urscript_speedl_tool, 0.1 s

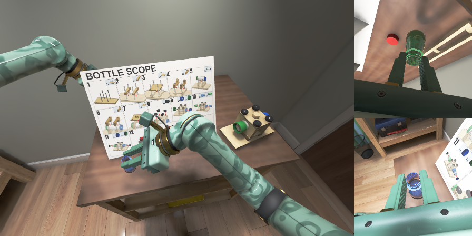R -138 353 166, -86 50 -10, -10 1 99, 23. L -301 353 481, 40 88 27, -55 -1 84, 23. Base. Head 3 48. Camera 1221, 0 74 67, 100 0 0

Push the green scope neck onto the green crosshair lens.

speedl(in_tool([0.095, 0.031, -0.187, 0.00, -0.05, 0.48]), a=5) # right
rq_move(207) # right
speedl(in_tool([-0.113, 0.018, -0.184, -0.04, -0.08, 0.48]), a=5) # left
rq_move(207) # left
set_base([0.000, 0.000, 0.00])
set_head([0.00, 0.00])
